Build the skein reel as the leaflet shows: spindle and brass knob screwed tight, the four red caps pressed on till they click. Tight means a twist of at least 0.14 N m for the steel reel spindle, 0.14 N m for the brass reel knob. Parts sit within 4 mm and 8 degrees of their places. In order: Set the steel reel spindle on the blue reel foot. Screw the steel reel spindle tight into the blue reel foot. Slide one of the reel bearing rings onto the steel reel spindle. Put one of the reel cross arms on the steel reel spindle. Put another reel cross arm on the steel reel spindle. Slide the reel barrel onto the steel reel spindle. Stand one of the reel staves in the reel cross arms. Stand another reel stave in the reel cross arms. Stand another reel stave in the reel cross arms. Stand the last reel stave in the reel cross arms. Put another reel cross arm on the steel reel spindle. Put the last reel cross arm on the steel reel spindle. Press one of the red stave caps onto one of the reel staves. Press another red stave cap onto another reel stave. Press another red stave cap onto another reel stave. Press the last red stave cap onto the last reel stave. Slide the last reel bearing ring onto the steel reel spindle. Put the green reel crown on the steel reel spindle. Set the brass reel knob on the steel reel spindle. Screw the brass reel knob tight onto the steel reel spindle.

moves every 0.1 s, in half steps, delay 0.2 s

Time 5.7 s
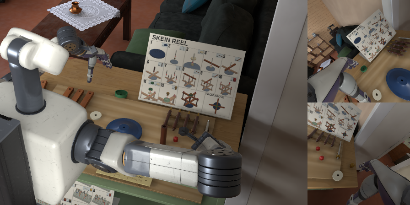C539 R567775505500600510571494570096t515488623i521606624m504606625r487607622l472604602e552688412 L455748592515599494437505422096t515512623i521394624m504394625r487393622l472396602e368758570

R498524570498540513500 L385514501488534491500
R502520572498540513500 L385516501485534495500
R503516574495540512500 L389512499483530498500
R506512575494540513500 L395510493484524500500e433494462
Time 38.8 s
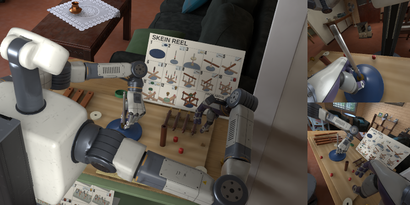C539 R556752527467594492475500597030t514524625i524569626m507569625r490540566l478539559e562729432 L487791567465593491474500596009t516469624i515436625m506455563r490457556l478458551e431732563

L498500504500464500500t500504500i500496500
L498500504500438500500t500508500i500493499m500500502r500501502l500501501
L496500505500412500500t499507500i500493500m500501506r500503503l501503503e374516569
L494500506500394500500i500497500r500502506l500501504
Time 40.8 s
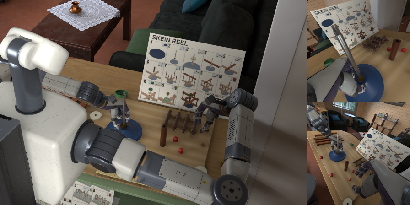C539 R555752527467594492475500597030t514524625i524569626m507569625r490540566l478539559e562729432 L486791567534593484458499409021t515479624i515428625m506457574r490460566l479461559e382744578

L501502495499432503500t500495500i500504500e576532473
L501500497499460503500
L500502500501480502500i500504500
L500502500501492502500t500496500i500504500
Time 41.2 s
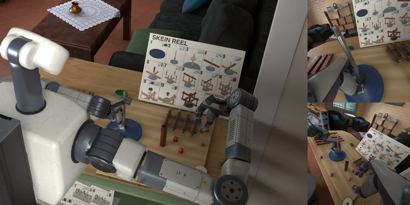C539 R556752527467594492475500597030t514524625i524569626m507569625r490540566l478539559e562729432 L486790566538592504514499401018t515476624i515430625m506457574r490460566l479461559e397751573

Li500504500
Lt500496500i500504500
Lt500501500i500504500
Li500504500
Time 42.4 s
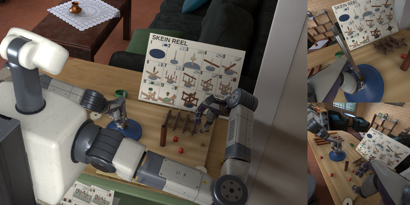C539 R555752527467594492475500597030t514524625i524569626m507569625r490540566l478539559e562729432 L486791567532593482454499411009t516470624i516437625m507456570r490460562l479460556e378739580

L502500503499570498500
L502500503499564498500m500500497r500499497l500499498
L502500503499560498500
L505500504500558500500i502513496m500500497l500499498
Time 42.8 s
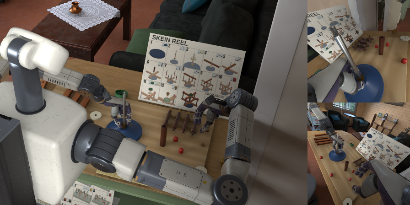C539 R556752527467594492475500597030t514524625i524569626m507569625r490540566l478539559e562729432 L486791567517593468413499451008t516470624i516437625m507456567r490460559l479460554e377725583

L505500504500558500500e519536494
L505500501500560500500t500488497i502514496m500499498r500499499l500499499e524568486
L505500501498576501500e549586477
L507500501498592501500
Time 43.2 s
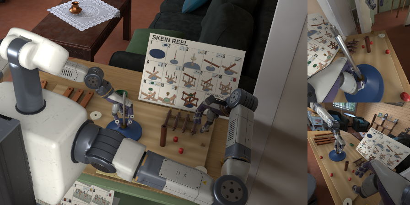C539 R556752527467594492475500597030t514524625i524569626m507569625r490540566l478539559e562729432 L487791567504593464401499489009t516470624i516437625m507456564r490459557l478459552e381730582

L506502499498606501500r499499499l500500499
L507502496498612501500
L506502494498616501500e663480451
L505502493498616501500e665464434
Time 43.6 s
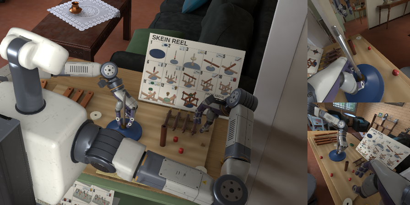C539 R556752527467594492475500597030t514524625i524569626m507569625r490540566l478539559e562729432 L487791567481593469413499549009t516470624i516437625m507455563r490458556l478458551e402738576

L503500494500600500500e642466431
L502500495501576502500t499490497i501511496r500499500
L499500498501542502500t500496499i501505499
L497500499501512502500t500501500i500499500r500501500
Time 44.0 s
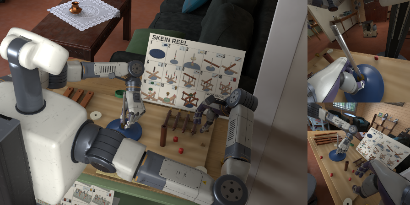C539 R556752527467594492475500597030t514524625i524569626m507569625r490540566l478539559e562730432 L488791567466593488467500594009t516470624i516437625m507455563r490458556l478458551e429732564

L497500502501482502500t500502500i500497500r500501500
L498502504501458502500t500505500i500496500
L497502506500430500500t500508500i500492500m500501504r500500503l501501503
L497502506500406500500t499506500m500502507r500501503l500501503e370518567
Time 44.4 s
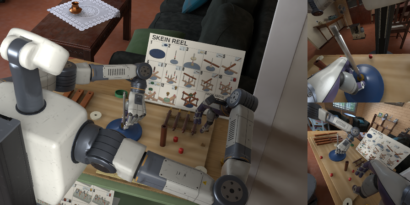C539 R556752527467594492475500597030t514524625i524569626m507569625r490540566l478539559e562729432 L487791567465593490470499595012t516472624i516434625m507455563r490458556l478458551e427733566

L492500507499392498500i499497500m500501508r500501507l501502506
L491500505499388498500m500500506l500501504
L492498502499390498500m500499504l500500502e357500535
L494498501499396498500m499500503r500500502l500500502e382472528
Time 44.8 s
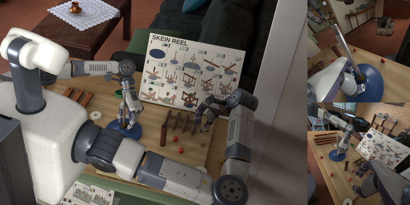C539 R556752527467594492475500597030t514524625i524569626m507569625r490540566l478539559e562729432 L487791567477593471420499560021t515478624i515427625m507457570r490459561l478460555e400736578

L493500499499406498500r500500502
L495500499499420498500m500500501r500500502e440450516
L496498498499434498500l501500501
L496498498499438498500l501500501e472480504
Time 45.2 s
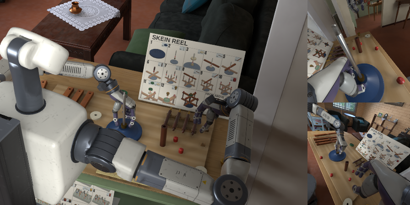C539 R556752527467594492475500597030t514524625i524569626m507569625r490540566l478539559e562729432 L486791567500593463400499496021t515479624i515428626m506457574r490459565l478461558e381729582

L495500496500438500500e473514497
L496500498500436500500l500500501
L497500499500436500500
L497502499500426500500
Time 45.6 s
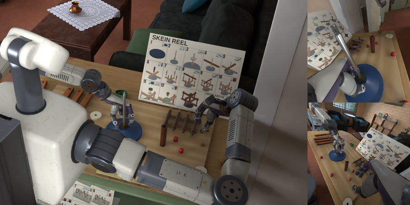C539 R556752527467594492475500597030t514524625i524569626m507569625r490540566l478539559e562729432 L486791567516593467411499455022t515479624i515428626m507457574r490459566l479461559e376729582

L496502498500410500500e524564482
L497500495502394499500
L499498494502388499500e588562473
L501498493500396500500
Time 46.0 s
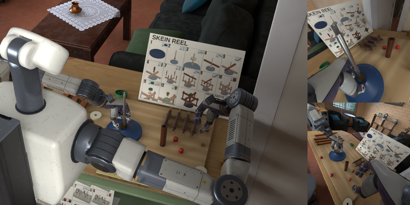C539 R556752527467594492475500597030t514524625i524569626m507569625r490540566l478539559e562729432 L486791567531593479447499415022t515479624i515428626m507457574r490459566l478461560e379741579

L501500495501416502500
L501502495501440502500t500495500i500506500
L500502496501466502500
L499502498501484502500i500506500
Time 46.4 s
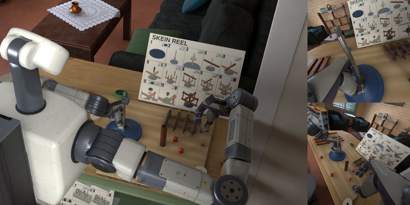C539 R556752527467594492475500597030t514524625i524569626m507569625r490540566l478539559e562729432 L486791567538592502508499400021t515478624i515428626m507457574r490459566l478461560e395751573

Lt499496500i500506500
L500502500499498503500t499496500i500506500
Lt500499500i501506500
Lt500498499i500503499
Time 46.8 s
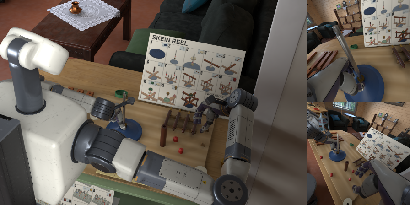C539 R556752527467594492475500597030t514524625i524569626m507569625r490540566l478539559e562729432 L486791566537593507519500402012t515473624i515436626m507457574r490459566l478461560e398752572

L500500500500502500500t500493498i501508497m500500499r500500499l501500499e500492504
L501500502500520500500t501487497i502513496m500500497r500500497l501500497e480484514
L502500503500544500500t501485496i502514495
L501500506500574500500i502515495m500500497r500500497l501500497e421462531
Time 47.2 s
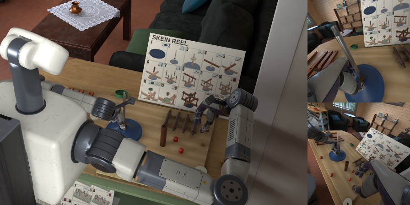C539 R556752527467594492475500597030t514524625i524569626m507569625r490540566l478539559e562729432 L486791566536593506519499402010t515472624i515438625m507457574r490459565l479461559e397750573

L501500506500598500500m500500497r500500497l501500498
L502500508500612500500m500500497l500500498e403438532
L503502505497612499500m500500497r500500497l500500498e424430527
L504500502497598499500e458422524
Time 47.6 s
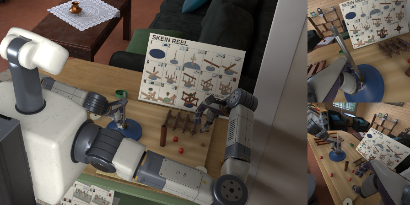C539 R555752527467594492475500597030t514524625i524569626m507569625r490540566l478539559e562729432 L486791567534593487466500406009t515471624i515438625m507456570r490460561l479461555e381742579

L503500501499580498500m500500497r500499497l500499498e486422520
L503500501499568498500
L501500502499562498500m500500497r500499498l500499498
L502500503500560500500
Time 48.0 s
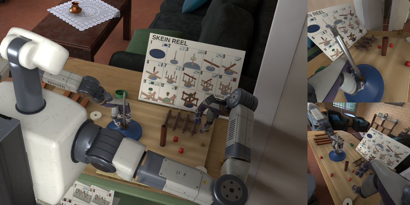C539 R556752527467594492475500597030t514524625i524569626m507569625r490540566l478539559e562729432 L487791567520593469417499444009t515471624i515437625m507456566r490459558l479460553e377727583

L504502502500558500500e522508499
L504502502498558501500t501488497m500499498r500499499l500499499e520552491
L503502501498564501500e530580483
L504502500498580501500e561580477
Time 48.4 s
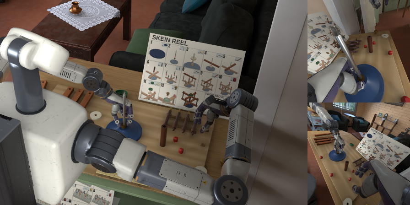C539 R556752527467594492475500597030t514524625i524569626m507569625r490540566l478539559e562729432 L487791567506593464402500482009t516471624i515438625m507456564r490459557l478459552e381727583

L505502497500598500500
L507502496498610501500
L507502496500614500500
L504502495500616500500e663474446
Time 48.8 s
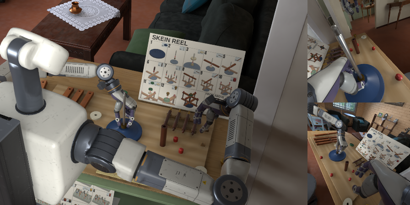C539 R556752527467594492475500597030t514524625i524569626m507569625r490540566l478539559e562729432 L487791567486593466407500538009t516470624i515437625m507455562r490458556l478458551e397738578

L503500494501612502500
L501500495501592502500
L500500496501566502500t499492498i502511497r500499500
Lt500497499i501503499r500499500
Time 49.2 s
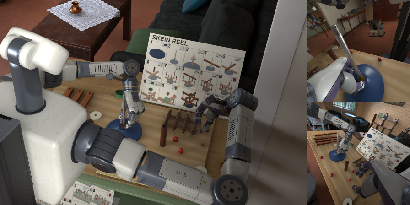C539 R556752527467594492475500597030t514524625i524569626m507569625r490540566l478539559e562729432 L488791567466593485459500591009t516470624i515437625m507455562r490458556l478458551e427733566

L498500501501504502500t500501500i500499500r500501500
L498500504500474500500t501503500i500497500r500501500
L498500504500450500500t501506500i500494500m500500501e427508550
L497500506500422500500t500508500i500491499m500501505r500501502l500501501
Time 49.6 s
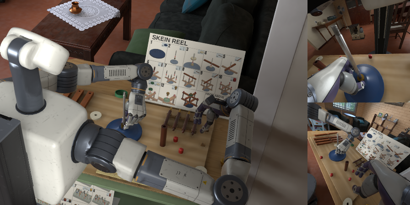C539 R556752527467594492475500597030t514524625i524569626m507569625r490540566l478539559e562729432 L487791567464593491475500597011t516471624i515435626m507455562r490458556l478458551e430733563

L495500507500400500500t499505500i500494500m500502507r500501506l501502505e357516572
L494500506500388500500m499502507e342518562
L493498504499386498500m499500506l500501503e343508548
L494498501498392497500i500501500m500499505r500500502l501501503e362496532
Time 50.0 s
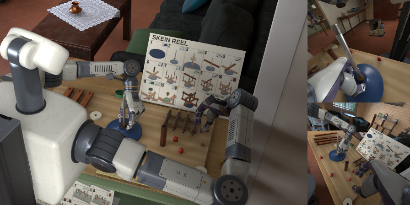C539 R556752527467594492475500597030t514524625i524569626m507569625r490540566l478539559e562729432 L487791567473593474428498570022t516479624i515427625m507457568r491459560l479460554e405735576

L493498499501398497500m500500502r500500502e386468526
L494498497499410498500m500500502l501501502
L495498496499426498500r499500502l500500502
L495500496499436498500
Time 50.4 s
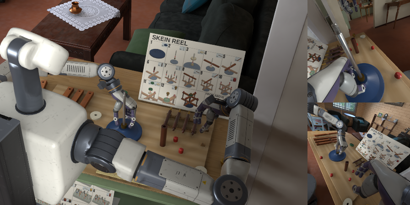C539 R556752527467594492475500597030t514524625i524569626m507569625r490540566l478539559e562729432 L487791568496593464400498506022t516479624i515427626m506457573r491459563l479461558e383731582

L498498497499440498500r500500502e474484503
L497498495499438498500
L496500498500436500500
L496500498500434500500
